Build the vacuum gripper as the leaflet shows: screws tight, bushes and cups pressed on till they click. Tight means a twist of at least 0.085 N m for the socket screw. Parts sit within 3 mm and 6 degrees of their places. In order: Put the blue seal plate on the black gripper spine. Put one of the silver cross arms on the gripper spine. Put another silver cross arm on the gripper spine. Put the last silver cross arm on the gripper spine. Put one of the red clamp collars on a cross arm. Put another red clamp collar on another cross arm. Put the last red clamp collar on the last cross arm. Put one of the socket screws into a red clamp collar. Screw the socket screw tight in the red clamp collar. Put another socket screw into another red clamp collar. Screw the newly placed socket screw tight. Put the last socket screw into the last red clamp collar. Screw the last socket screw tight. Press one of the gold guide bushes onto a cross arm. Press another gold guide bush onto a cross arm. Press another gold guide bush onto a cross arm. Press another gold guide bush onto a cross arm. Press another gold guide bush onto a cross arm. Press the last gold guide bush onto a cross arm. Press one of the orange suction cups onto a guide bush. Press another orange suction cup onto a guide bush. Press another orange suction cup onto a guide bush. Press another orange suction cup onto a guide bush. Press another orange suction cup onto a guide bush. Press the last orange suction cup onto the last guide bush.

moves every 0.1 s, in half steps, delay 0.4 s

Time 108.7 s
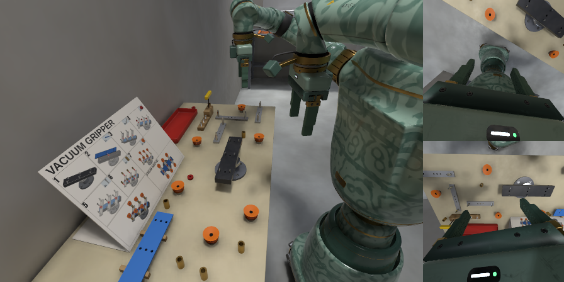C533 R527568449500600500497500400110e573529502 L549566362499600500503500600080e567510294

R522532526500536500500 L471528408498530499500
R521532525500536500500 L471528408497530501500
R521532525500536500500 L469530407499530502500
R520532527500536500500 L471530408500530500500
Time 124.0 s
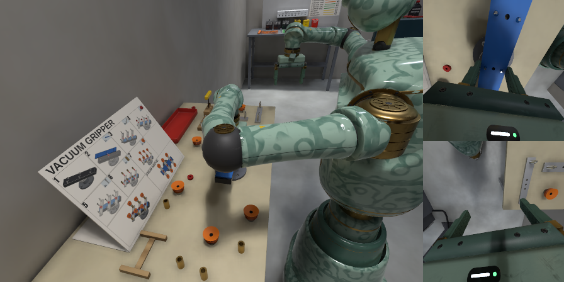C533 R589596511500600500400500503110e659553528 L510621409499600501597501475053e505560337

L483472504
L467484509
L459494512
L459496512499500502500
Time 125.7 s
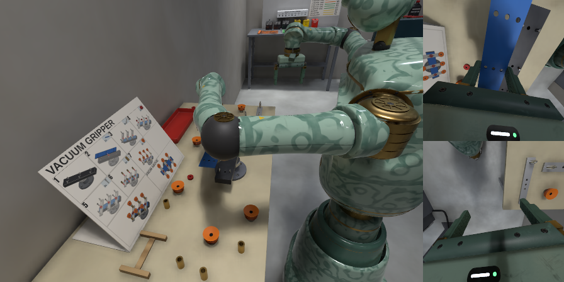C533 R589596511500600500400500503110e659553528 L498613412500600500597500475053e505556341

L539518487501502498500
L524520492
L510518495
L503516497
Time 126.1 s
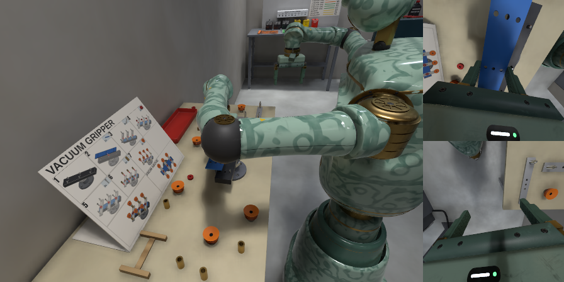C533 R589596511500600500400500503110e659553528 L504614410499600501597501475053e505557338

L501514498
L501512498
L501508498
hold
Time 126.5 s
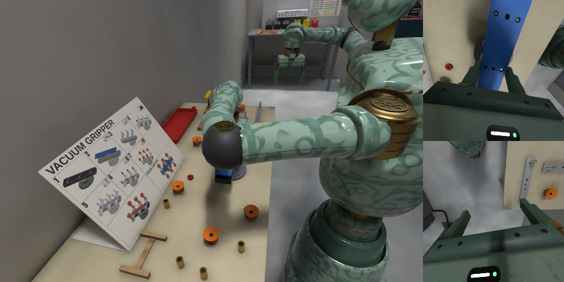C533 R589596511500600500400500503110e659553528 L510619409500600501597500474053e505559336

hold
L501490498
L501474498
L501462498
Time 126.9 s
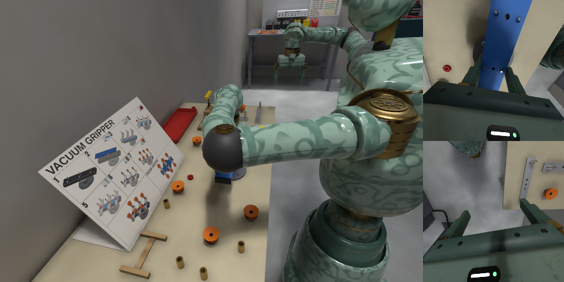C533 R589596511500600500400500503110e659553528 L510621409499600501597501474053e505560336

L498462499
L483474504
L468486511
L461494513
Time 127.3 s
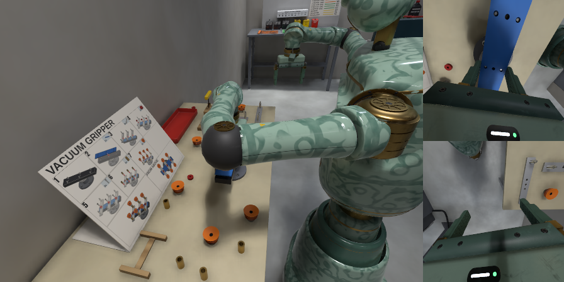C533 R589596511500600500400500503110e659553528 L510617409500600501597500474053e505559336

L459496512499498502500
L463498512
L470498510
L483500504500500500500
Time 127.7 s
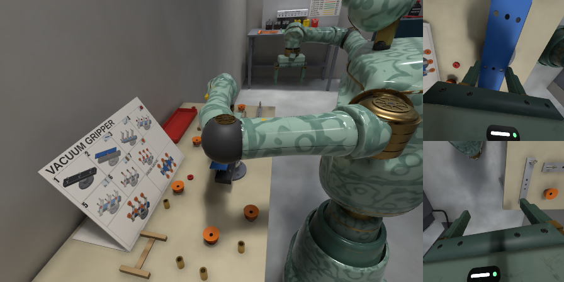C533 R589596511500600500400500503110e659553528 L505613410500600501597500474053e505556337

L496498500
L500498500
hold
hold
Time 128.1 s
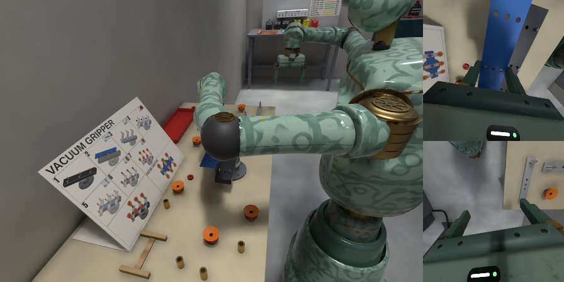C533 R589596511500600500400500503110e659553528 L498612412500600500597500475053e505556340

L519504494
L537508488
L547510483
L551512483
L539516487
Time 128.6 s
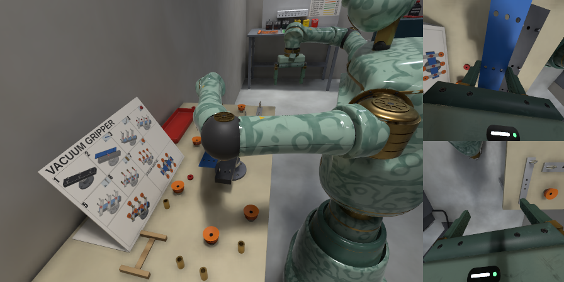C533 R589596511500600500400500503110e659553528 L497612412500600500597500475053e505556341

L524520492501502498500
L512518496
L503516499
L502514501
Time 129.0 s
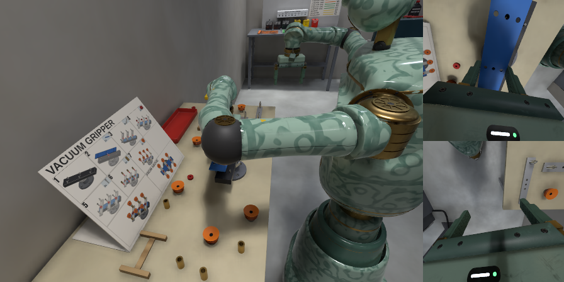C533 R589596511500600500400500503110e659553528 L507615410499600501597501475053e505557337

L500512500
L501506498
hold
hold
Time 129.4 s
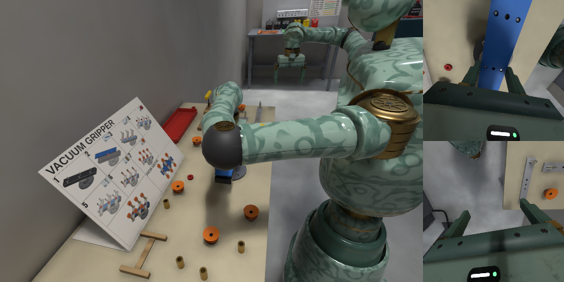C533 R589596511500600500400500503110e659553528 L510619409500600501597500474053e505559336

R500500500500500500460 L501502498500500500521
R501498498500500500460
R501498498500500500460
R500498500500500500477 L500498500
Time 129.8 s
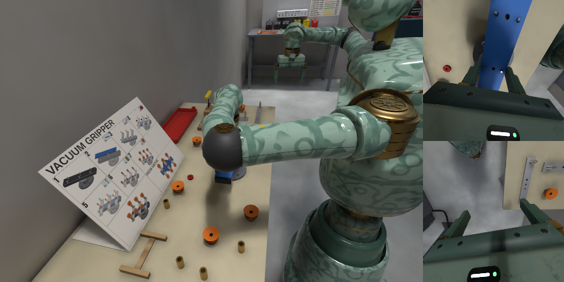C533 R589596511500600500400500503110e659553528 L510621409500600501597500474053e505560336

hold
hold
R498502499 L500496500
R487512501500504500500 L501476498
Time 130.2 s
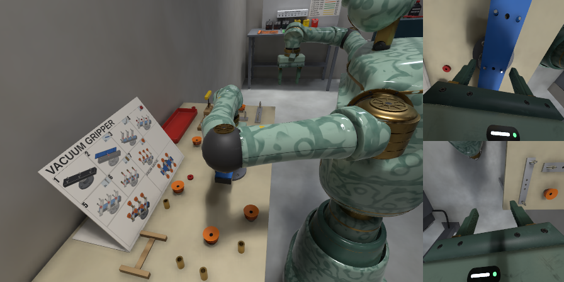C533 R589596511500600500400500503055e659553528 L510621408500600501597500474074e505560336

R471524504500506500500 L502452494
R450538507500510500500 L500430478
R434550509502514501500 L497420456
R427554511501514503500 L494428430
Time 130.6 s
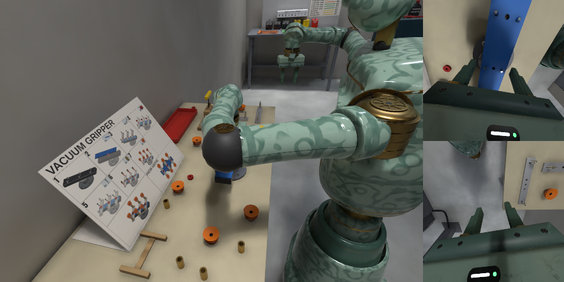C533 R588596511500600500400500504048e658552528 L510620409500600501597500474074e505560336

R426556510501514503500 L493444410498498499500
R427554511501514503500 L495460400
R432550511499514502500 L493472395498500499500
R448540508499512502500 L493482393
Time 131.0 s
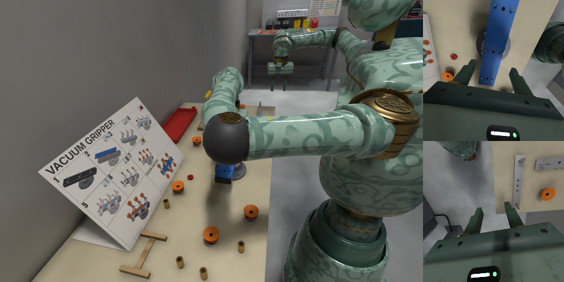C533 R576606513501600500401501513048e648551530 L510605402500600502597501474074e506551331

R464526506501508503500 L494488391
R482512504 L494492391
L495498395
L495502417
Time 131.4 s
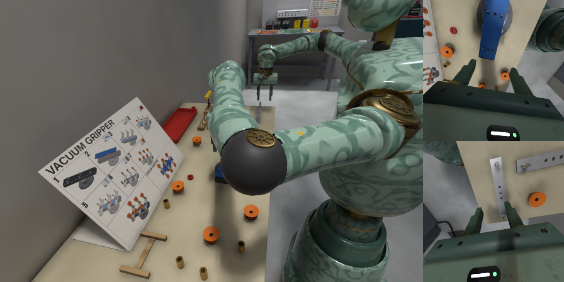C533 R561618515501600499403501523048e633554531 L508597380499600501597501474074e514548310

L496502443
L498502471
L499500491497500501500
hold
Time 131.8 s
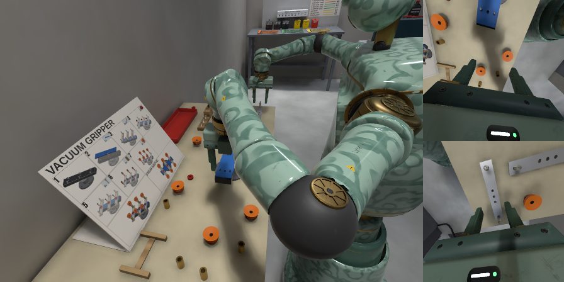C533 R557620516500600500403500525048e628555530 L507595357500600501597501475074e528553290

hold
hold
hold
R503498499
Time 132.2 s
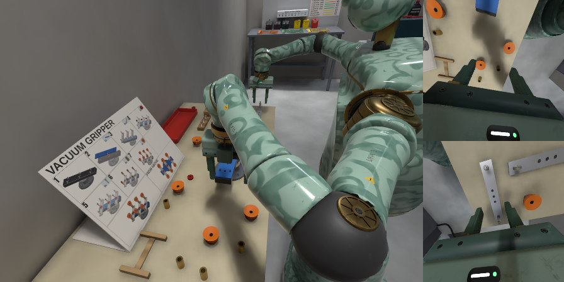C533 R557620516500600500403500525048e628555530 L506596351499600500597501474074e533555285

hold
R502498501
hold
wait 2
R499524497
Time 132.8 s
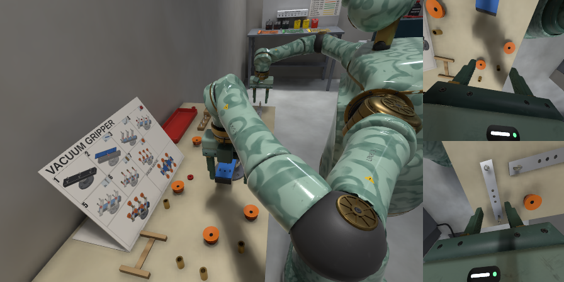C533 R557620516500600500403500525048e628555530 L506596351499600500597501474074e533555285

R497550497
R497564497501500498500
R497566497
R497552497
R501532498
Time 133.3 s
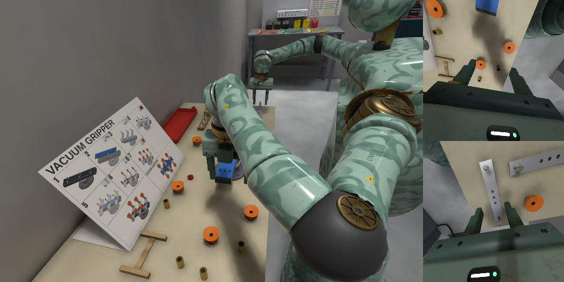C533 R557624516500600500403500525048e628556530 L507596351499600500597501474074e533554285

R501514498
R500504500
R500500500
hold
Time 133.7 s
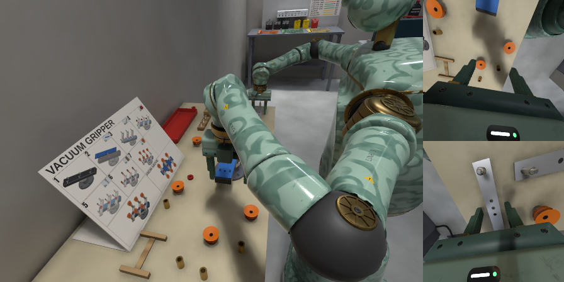C533 R556637515501600500403501525048e625562530 L506596351499600500597501474074e533555285

hold
R500498500500500500460
R500498500500500500460
R500498500500500500461
hold
R501488498500502500500
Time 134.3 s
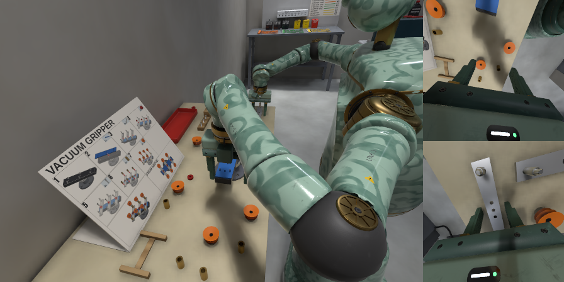C533 R556638515500600500403500525048e625563530 L506596351499600500597501474074e533555285

R501468498500506500500
R497450490501516503500
R491438478500528500500
R485438467500536500500
